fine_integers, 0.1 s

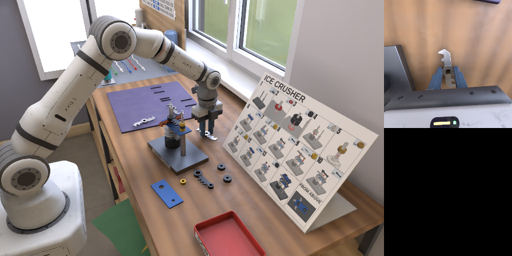R 648 171 15, 1 0 -100, 97 25 1, 27. Camera 266 -694 643, 29 79 -54, 94 -35 0
64792,17129,1521,19193,24833,72,2664

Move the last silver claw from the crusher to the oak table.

64788,17115,1492,19165,24855,74,3964
